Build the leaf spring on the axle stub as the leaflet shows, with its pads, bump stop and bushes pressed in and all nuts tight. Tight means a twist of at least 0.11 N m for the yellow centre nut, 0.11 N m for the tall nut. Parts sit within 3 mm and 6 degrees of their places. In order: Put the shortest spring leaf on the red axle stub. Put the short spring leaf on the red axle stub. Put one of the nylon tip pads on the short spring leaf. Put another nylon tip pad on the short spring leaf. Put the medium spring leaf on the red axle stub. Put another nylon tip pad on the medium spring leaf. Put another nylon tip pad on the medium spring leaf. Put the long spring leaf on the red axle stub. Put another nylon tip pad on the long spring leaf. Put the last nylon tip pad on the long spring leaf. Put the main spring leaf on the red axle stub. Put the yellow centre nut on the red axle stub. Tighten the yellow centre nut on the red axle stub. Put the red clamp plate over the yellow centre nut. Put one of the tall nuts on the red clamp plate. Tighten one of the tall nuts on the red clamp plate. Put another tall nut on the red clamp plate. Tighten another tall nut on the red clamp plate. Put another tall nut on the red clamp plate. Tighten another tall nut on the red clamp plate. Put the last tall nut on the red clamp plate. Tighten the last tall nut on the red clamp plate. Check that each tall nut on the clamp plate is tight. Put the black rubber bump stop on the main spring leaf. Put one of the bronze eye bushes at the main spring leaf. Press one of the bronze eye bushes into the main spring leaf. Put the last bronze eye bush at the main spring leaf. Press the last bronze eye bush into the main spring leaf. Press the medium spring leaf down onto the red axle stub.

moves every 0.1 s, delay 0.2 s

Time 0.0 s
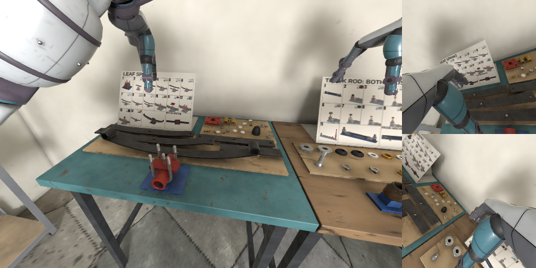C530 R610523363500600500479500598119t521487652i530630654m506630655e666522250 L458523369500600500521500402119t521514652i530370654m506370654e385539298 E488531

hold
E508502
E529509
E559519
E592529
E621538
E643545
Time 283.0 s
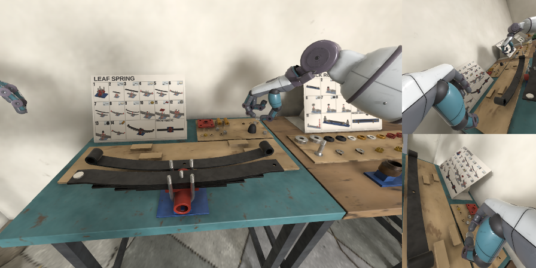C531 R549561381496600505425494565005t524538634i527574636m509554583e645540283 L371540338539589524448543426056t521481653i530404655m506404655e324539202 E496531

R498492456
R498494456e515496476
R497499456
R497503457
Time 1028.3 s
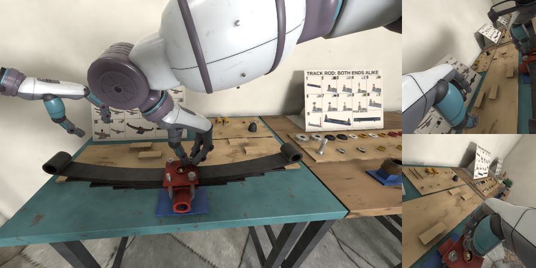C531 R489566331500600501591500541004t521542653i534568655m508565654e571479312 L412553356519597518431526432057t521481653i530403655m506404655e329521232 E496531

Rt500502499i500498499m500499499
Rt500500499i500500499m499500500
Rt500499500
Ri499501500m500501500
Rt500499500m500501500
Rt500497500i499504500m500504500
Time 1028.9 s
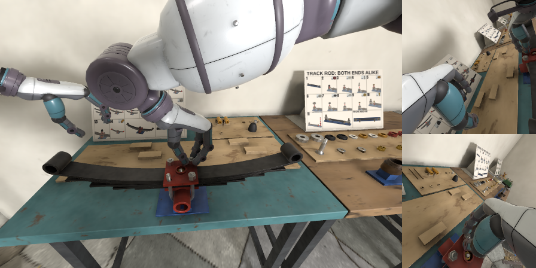C531 R489566331500600500591500541007t521540653i535570655m508566654e571479312 L412553356519597518431526432057t521481653i530403655m506404655e329521232 E496531

R500501501t500493500i500509500m500511500
Ri500509499m501512500
Ri500506500m501510501
hold
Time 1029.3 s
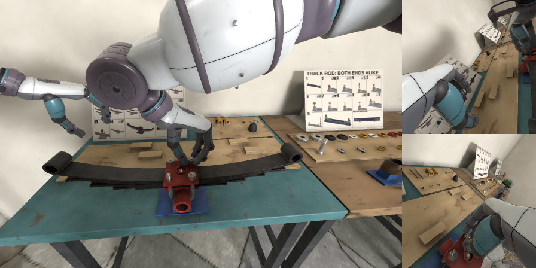C531 R489566331500600500591500541012t521539652i534574655m507570654e571479312 L412553356519596518431526432057t521481653i530403655m506404655e329521232 E496531

Rt499498501m501502500
R500500499
Rt499499501
R500499499500494500500t499500501
R500498500500474500500e518499495
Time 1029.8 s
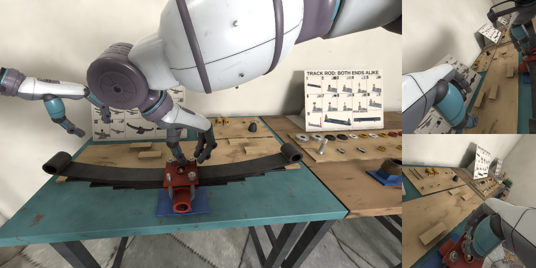C531 R489566331500600500591500541024t523535653i534580655m509580654e571479312 L412553356519597518431526432057t521481653i530403655m506404655e329521232 E496531

R501498500500455500500t498500500
R502499498500447500500e548506489
R502500498500446501500
R500500499500446501500e561519485
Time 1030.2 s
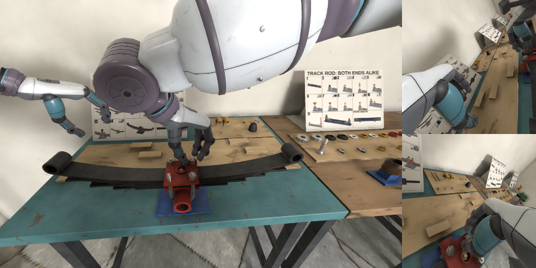C531 R489565332500600500572500569022t523537653i534580655m509580654e579479310 L412553356519596518431526432057t521481653i530403655m506404655e329521232 E496531

R500501499500446501500
R501500499500448501500e562529482
R502499500500450502500
R501499500500454503500e548530483
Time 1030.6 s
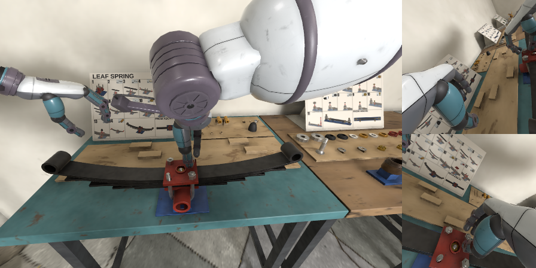C531 R489564331501600499503501600023t521536653i534580655m509580654e601486305 L412553356519596518431526432057t521481653i530403655m506404655e329521232 E496531

R501500501500458502500
R501500501500460502500
R501501501499462502500e521525493
R501500502499463502500
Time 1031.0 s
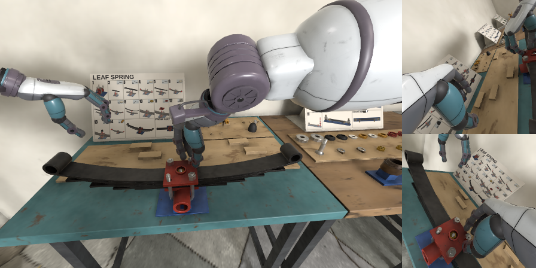C531 R489565331502600500440501580023t521536653i534580655m509580654e619498299 L412553356519596519431526432057t521481653i530403655m506404655e328521232 E496531

R500499502499464501500
R500500501499464501500
R500502501499464501500e495525512
R500503502499463501500
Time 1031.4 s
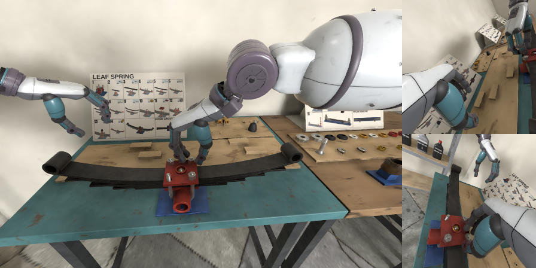C531 R489565331501600500407501537023t521536653i534580655m509580654e625507298 L412553356519596518431526432057t521481653i530403655m506404655e329521232 E496531

R500502501499460500500e483525520
R500502499499458500500
R500503498499471500500
R500503499499488499500
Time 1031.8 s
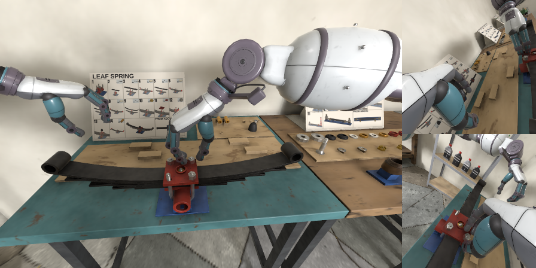C531 R489565332500600501401500484023t521536653i533579654m509580654e621518304 L412553356519597518431526432057t521481653i530403655m506404655e329521232 E496531

R500502499
hold
R500502500
Rt500503500i500499500m500498500
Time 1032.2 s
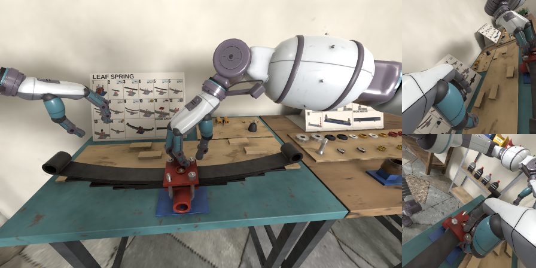C531 R489565331500600500409500459022t521536653i534577654m509580654e616522309 L412553356519597518431526432057t521481653i530403655m506404655e329521232 E496531

Rt500505500i500497500m500496500
Rm500496500
Rt500505500i500497500m500496500
Rt500504500i500496500m500496500
Rt500505500m500496500
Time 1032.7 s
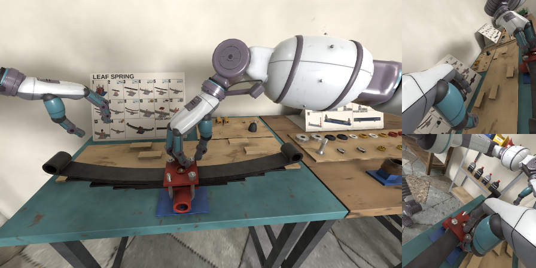C531 R489565331500600499409500459016t521540653i534575654m509577654e616522309 L412553356519597518431526432057t521481653i530403655m506404655e329521232 E496531

Rt500499500i500496500m500496500
Ri500496500m500501500
Rm500501500
Rt500506499i500499500m500498499
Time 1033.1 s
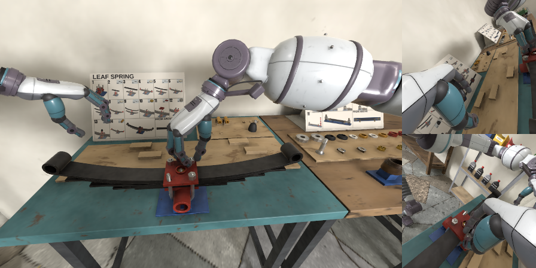C531 R489566331500600500409500459009t521542654i534572654m509573655e616522309 L412553356519597518431526432057t521481653i530403655m506404655e329521232 E496531

Rt501516496i499496498m499492498
Rt501517495i498495497m499492497
R500500500500506500500t502517494i498493497m499492496e504494496
R499500500500518500500t502519493i498491497m500492496
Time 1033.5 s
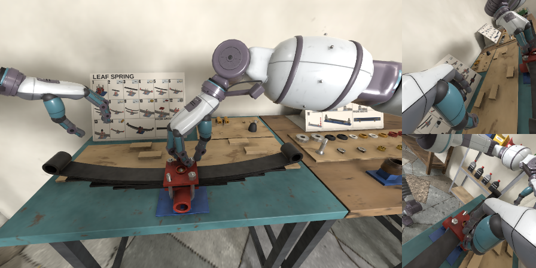C531 R489566331500600500409500459006t521544653i534570654m509572654e616522309 L412553356519597518431526432057t521481653i530403655m506404655e329521232 E496531

R498500500501529500500t502521492i498490496m500492496e518484484
R498500500501533501500t502524491i498488495m500491496
R499500501500534501500t503527490i497487495m499490496e515477482
R499500501500533501500t503528488m499489495
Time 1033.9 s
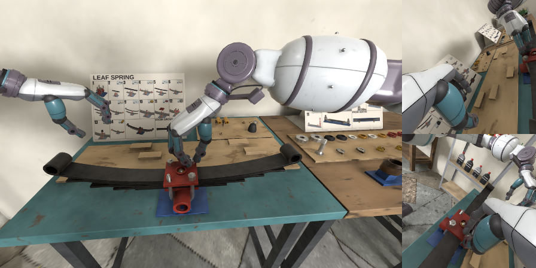C531 R489566332501600500402501481004t522545653i534569654m509570653e620519305 L412554356519597518431526432057t521481653i530403655m506404655e328521232 E496531

R499500501501532500500
R498500501501531500500e503476490
R498500501501530500500
R498500501500529500500t502528489i497486495e496493501
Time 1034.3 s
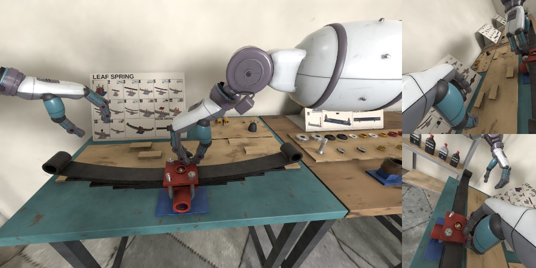C531 R489566331501600499404501529003t522545653i533569654m508569653e625509299 L412553356519596518431526432057t521481653i530403655m506404655e329521232 E496531

R498500501500529500500t503527489i498489496m500490495
R498500502500529500500
R498500501501529500500e484495511
R498500501501529500500e481502515
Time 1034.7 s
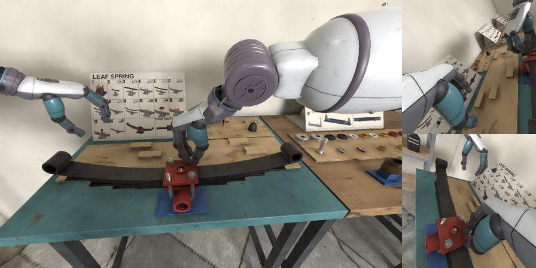C531 R489565331500600499425501566000t522547652i532566653m508567652e623503298 L412553356519597518431526432057t521481653i530403655m506404655e328521232 E496531

R498500502500529500500
R498500501499529499500
R498500502500530499500
R498500502500530499500t504528489e467482514
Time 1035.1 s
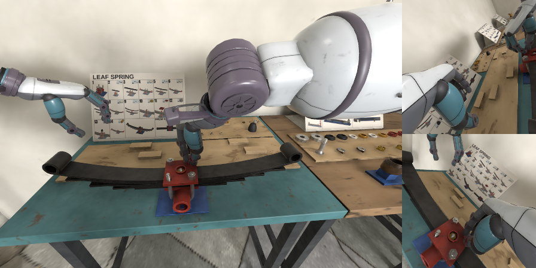C531 R489566331499600500459499591000t522547652i533566653m509566652e617502302 L412553356518597518431526432057t521481653i530403655m506404655e328521232 E496531

R498500502500524499500
R499500502500513499500
hold
R499500503499501500500
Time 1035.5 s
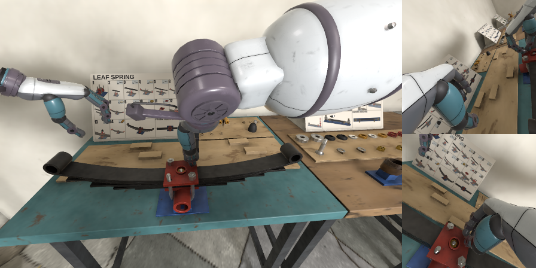C531 R489566331499600501497499600000t519547652i533565653m509568652e605497308 L412553356519596519431526432057t521481653i530403655m506404655e329521232 E496531

hold
hold
hold
hold
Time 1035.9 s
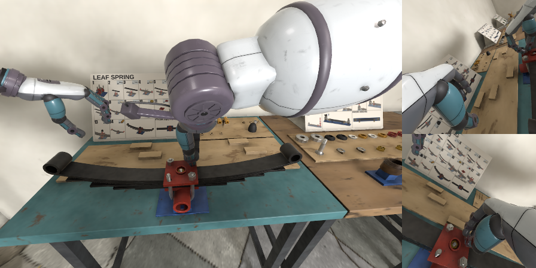C531 R489566331500600500501500600000t518548652i533565653m509569653e604496308 L412553356519596518431526432057t521481653i530403655m506404655e329521232 E496531

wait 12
Rt505519493i498494497m499492497
Rt501506498i499498499m500498499
Rt500499500i500501500m500501500
hold
Rt501500500i500502500m500502500
Rt501500499i500503500m500502500
Rt502498499i500506500m500505500
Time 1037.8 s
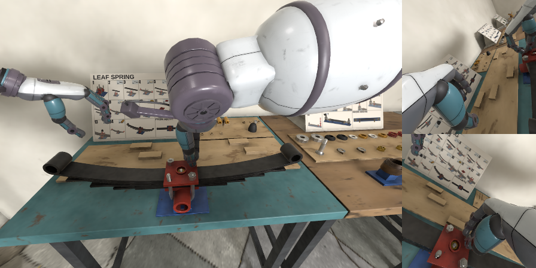C531 R489566332499600500501500600003t517544653i533565653m509569653e604496308 L412554356519597518431526432057t521481653i530403655m506404655e329521232 E496531

Rt503494500i501510501m500509501
Rt504490501i501512502m500510502
hold
Rt501496501i500505501
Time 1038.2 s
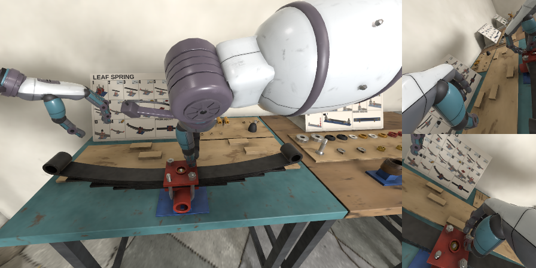C531 R489566332500600500501500600015t519540652i533573653m509576653e604496308 L412554356519597518431526432057t521481653i530403655m506404655e329521232 E496531

hold
Rt500501500i500501500
Ri500501500
hold
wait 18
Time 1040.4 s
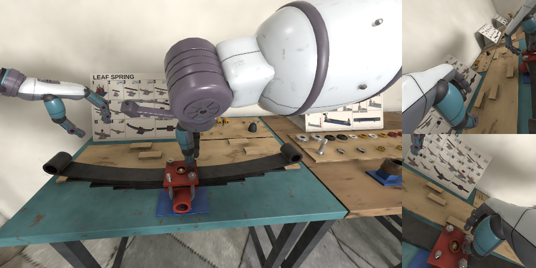C531 R489566332500600500501500600026t521534653i534581655m509581654e604496308 L412554356519597518431526432057t521481653i530403655m506404655e329521232 E496531

hold
hold
hold
hold
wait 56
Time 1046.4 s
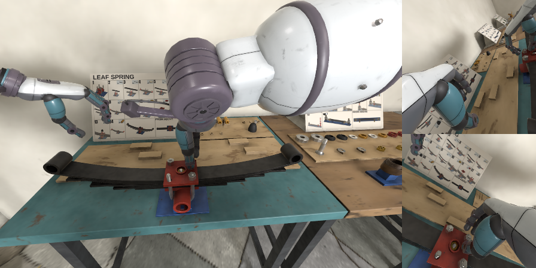C531 R489566332500600500501500600026t521534653i534581655m509581654e604496308 L412554356519597518431526432057t521481653i530403655m506404655e329521232 E496531

hold
hold
hold
hold
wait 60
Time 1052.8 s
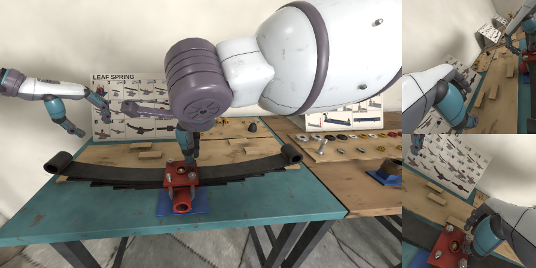C531 R489566332500600500501500600026t521534653i534581655m509581654e604496308 L412554356519597518431526432057t521481653i530403655m506404655e329521232 E496531

hold
R501495499
R501490500e503504500
R502485502e505510502
R505484507
R512487517500501500500
R518493524500502500500
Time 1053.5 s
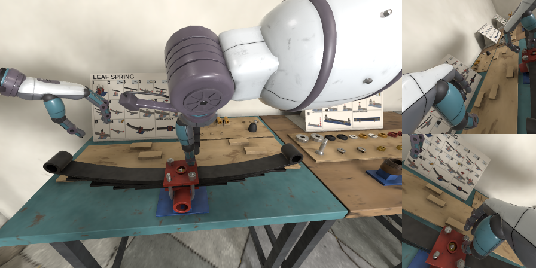C531 R489562332500600500501500600026t521535653i534581655m509581654e605498308 L412554356519597518431526432057t521481653i530403655m506404655e329521232 E496531

R520496527500502500500
R519498526
R517498523500501500500
R515498519
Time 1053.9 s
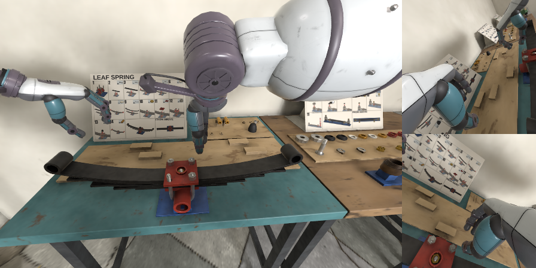C531 R496559341500600500503500600026t521535653i534581655m509581654e611500306 L412554356519596518431526432057t521481653i530403655m506404655e329521232 E496531

R509498512501501500500
hold
R500500500
hold
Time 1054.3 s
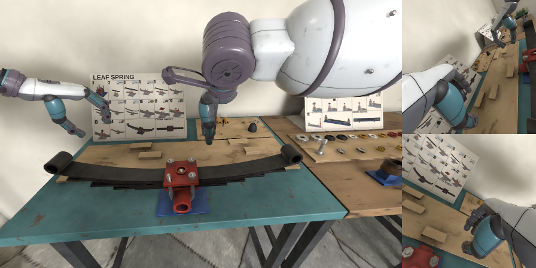C531 R502558349500600500504500600026t521535653i534581655m509581654e616503303 L412554356519596518431526432057t521481653i530403655m506404655e329521232 E496531

hold
Rt500495501i499507502m500496497
Rt500481503i497523503m499482483
Rt500464501i494537501m499472460
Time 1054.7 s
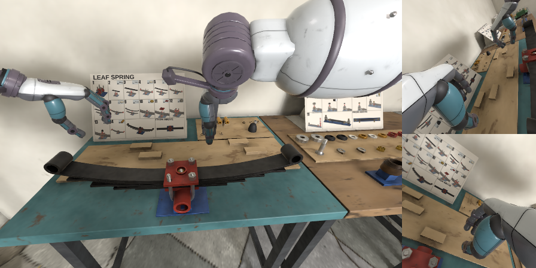C531 R502558349500600500505500600026t521534653i534581655m509581654e616503303 L412554356519597518431526432057t521481653i530403655m506404655e329521232 E496531

Rt500461498i491535497m499478452
Rt501471496i493526495m501491462
Rt501484497i494513496
Rt500493498m501500493
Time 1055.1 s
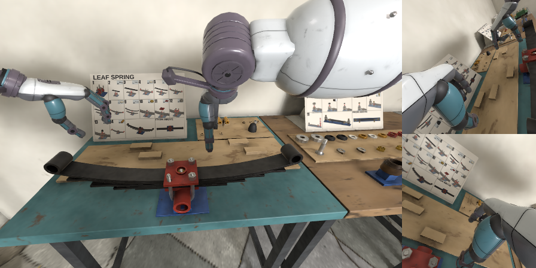C531 R502558349500600500505500600069t521497654i526621656m507553608e616503303 L412554356519597518431526432057t521481653i530403655m506404655e329521232 E496531

Rm500501495
R501500501t500506501i499498500
R506500507t500509502i499495502e504499496
R512501514500501500500t500512501i500492501
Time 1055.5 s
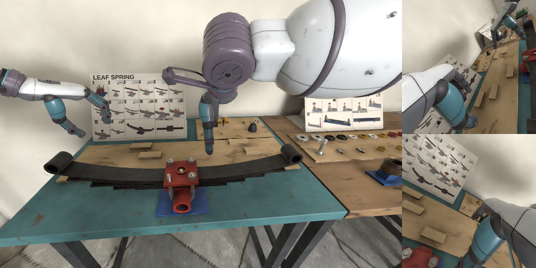C531 R502558349500600500505500600084t521487652i522630653m508553595e616503303 L412554356519597518431526432057t521481653i530403655m506404655e329521232 E496531

R519502521t500512500i500491501
R524502526t500511500i500490501
R529503531500501500500t500510500i500490500e516509491
R531503535t500510500i500489500
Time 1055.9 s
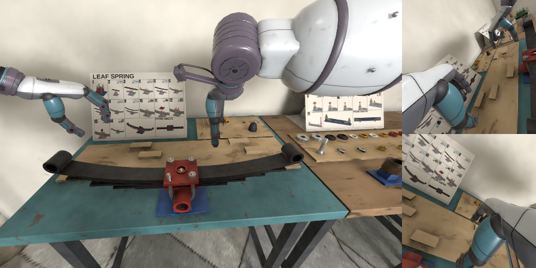C531 R508557355500600500505500600064t522501653i522619654m508554594e619503301 L412553356519596518431526432057t521481653i530403655m506404655e329521232 E496531

R532503537500501500500t500511500i500489500
R533505537t500511500i500490500e513510492
R533505537501501500500t500510500i500490500
R534504537501502500500t500509500i500489500
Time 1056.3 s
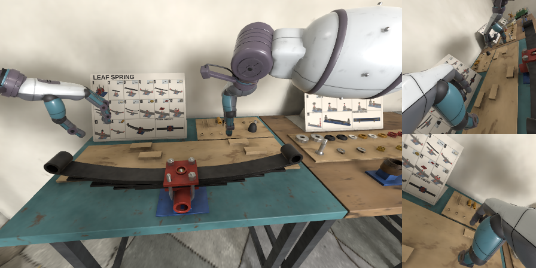C531 R521559370500600499507501600045t522514653i522606655m508554593e625509298 L412554356519596518431526432057t521481653i530403655m506404655e329521232 E496531

R534505537t499508500i500489500
R533505537t500509500i501489500e507508496
R532505536501501500500t500509500i501489500
R531503535501502500500t500501500i500497500m500501499
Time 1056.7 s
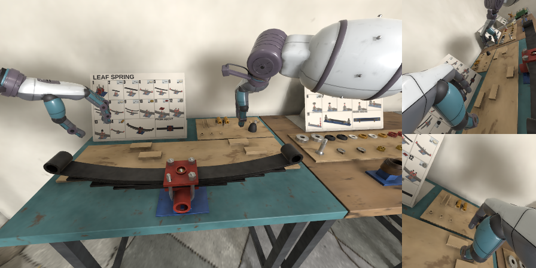C531 R535561386500600499508501600028t521525653i522593655m508554593e629513296 L412554356519596518431526432057t521481653i530403655m506404655e329521232 E496531

R531502536t501510498i501488498m500500497e501504500
R531503537501501500500t500501500i500498500m500501500
R531504539501501500500t500499500i500501500m500500501
R530506541501501500500t500508498i501493498m500500499e494505507
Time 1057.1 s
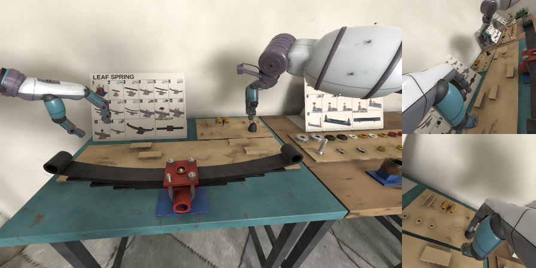C531 R549563401500600499510501599014t522533653i523582654m508554591e631515295 L412553356519597518431526432057t521481653i530403655m506404655e329521232 E496531

R526511540501501500500t499500500i500500501m500500501
R523514539t500504500i500497500m501500500
R521518537t501509498i501492498m500500497
R519517535t500498501i499502500m500500501e488508512
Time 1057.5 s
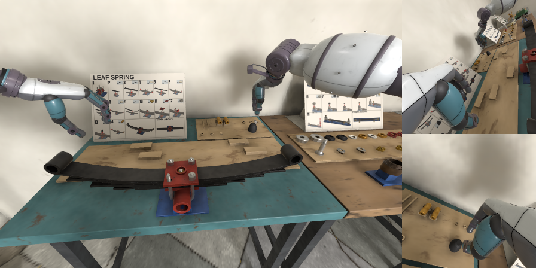C531 R561566418500600499511501599010t521536652i523580654m508554592e628518299 L412554356519597518431526432057t521481653i530403655m506404655e329521232 E496531

R516517532i499505501
R512516528
R507517520
R503520512
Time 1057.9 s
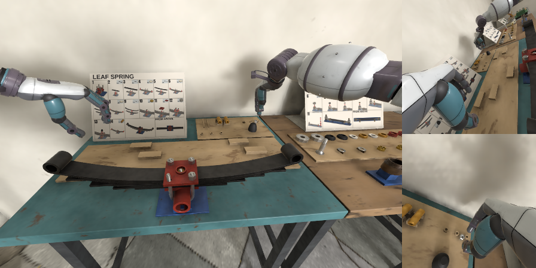C531 R569573432500600499511501599012t521535653i523582654m509554593e622521304 L412553356519597518431526432057t521481653i530403655m506404655e329521232 E496531

R501519505
R500517501e501505500
R499512500
R499510500
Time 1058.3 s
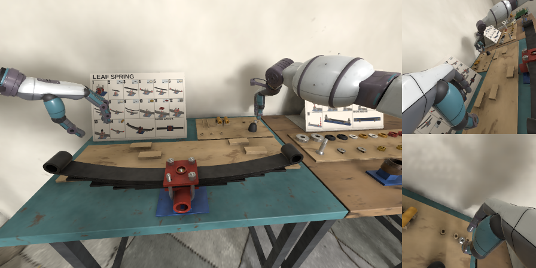C531 R570581436500600499512501599014t521534653i523583655m509554593e619526307 L412553356519597518431526432057t521481653i530403655m506404655e329521232 E496531

R499505500
hold
hold
R500503500
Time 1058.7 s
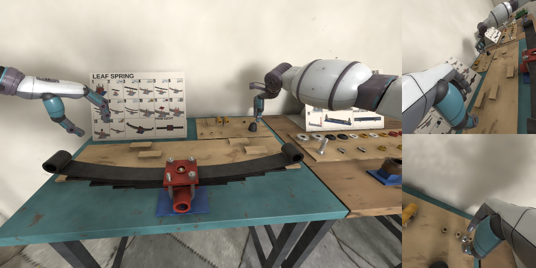C531 R570584436500600500512500599014t521534653i523583655m509554593e619527307 L412553356519597518431526432057t521481653i530403655m506404655e329521232 E496531

R499506500
R500508500
R500508500
R501506500
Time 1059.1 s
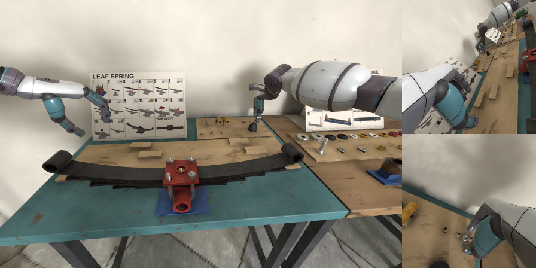C531 R570585436500600500512500599014t521534653i523583655m509554593e619527307 L412553356519597518431526432057t521481653i530403655m506404655e329521232 E496531

R500504500
R500502500
hold
hold
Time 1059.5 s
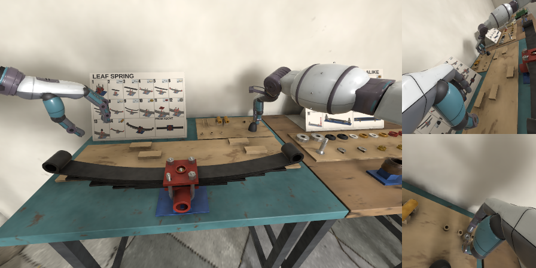C531 R570588436500600500512500599014t521534653i523583655m509554593e620528307 L412553356519597518431526432057t521481653i530403655m506404655e329521232 E496531

Rt500505500i500497500
Rt500507500i500496500
Ri500495500
Rt500505500i501495500
Rt500505500i501495500
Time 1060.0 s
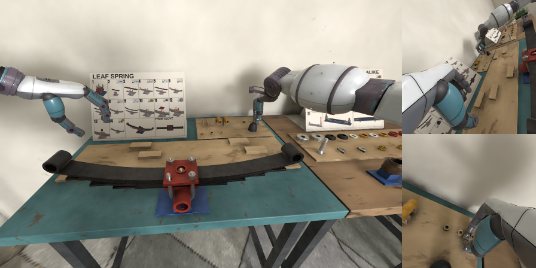C531 R570588436500600500512500599008t521539653i523580655m509554593e620528307 L412553356519597518431526432057t521481653i530403655m506404655e329521232 E496531

Rt500505500i500497500
Rt500503499i500497499m500500499
Rt501505498i501494498m500499496
Rt501504498
